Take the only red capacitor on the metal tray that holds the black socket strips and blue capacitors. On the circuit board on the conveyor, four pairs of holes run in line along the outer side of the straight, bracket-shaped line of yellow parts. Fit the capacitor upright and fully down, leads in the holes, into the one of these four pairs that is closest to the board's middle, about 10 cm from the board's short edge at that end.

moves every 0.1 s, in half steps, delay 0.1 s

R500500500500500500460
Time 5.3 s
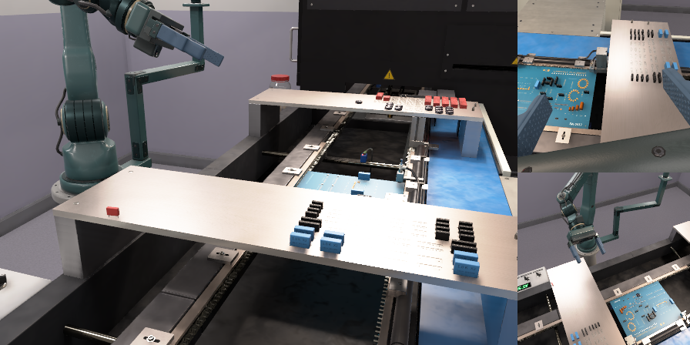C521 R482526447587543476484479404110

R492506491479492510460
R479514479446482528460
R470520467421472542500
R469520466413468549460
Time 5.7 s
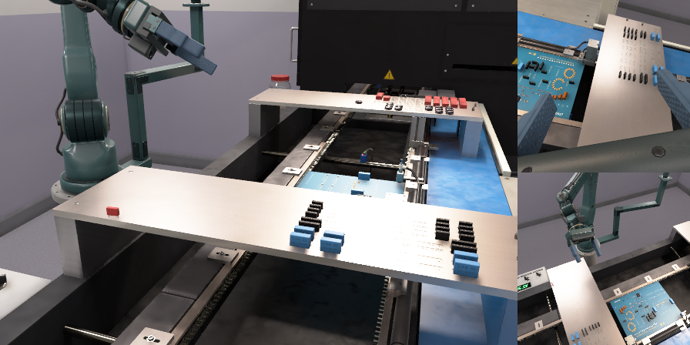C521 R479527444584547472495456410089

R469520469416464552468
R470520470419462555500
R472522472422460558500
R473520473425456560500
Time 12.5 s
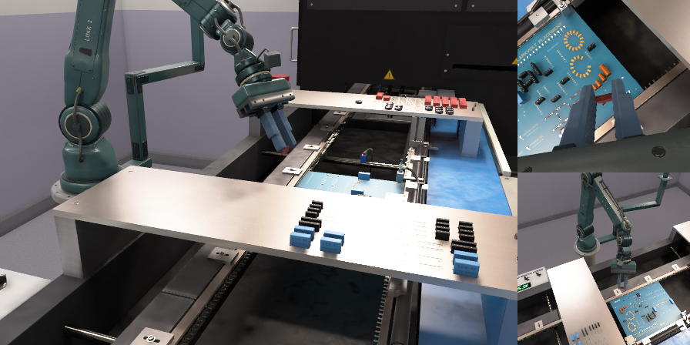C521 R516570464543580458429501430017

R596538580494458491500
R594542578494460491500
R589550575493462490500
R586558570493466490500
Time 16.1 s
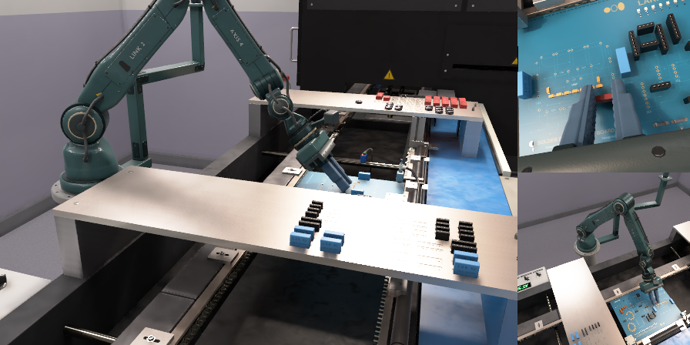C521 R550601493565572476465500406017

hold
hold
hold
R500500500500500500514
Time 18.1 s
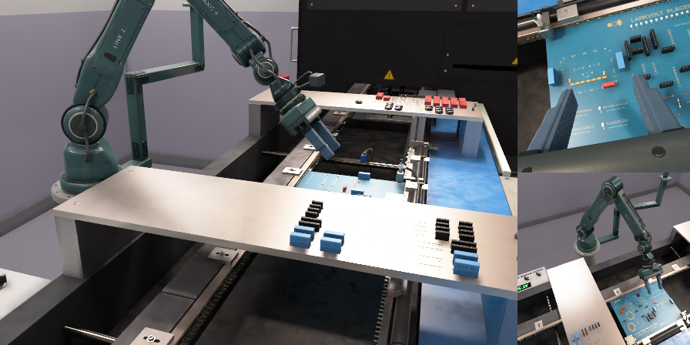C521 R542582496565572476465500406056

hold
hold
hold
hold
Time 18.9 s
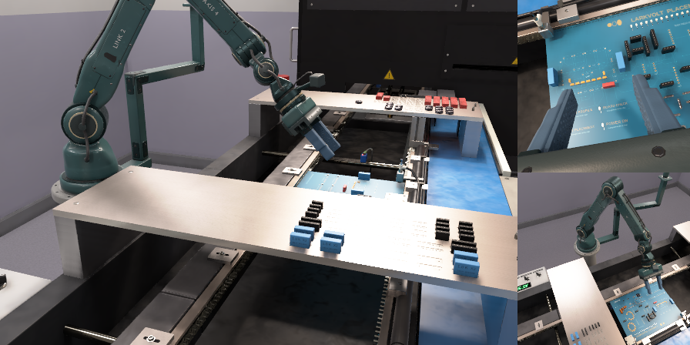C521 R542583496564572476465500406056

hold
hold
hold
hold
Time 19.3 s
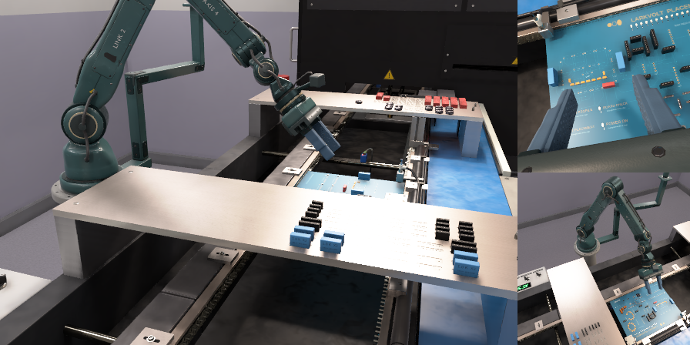C521 R542583496564572476465500406056

done
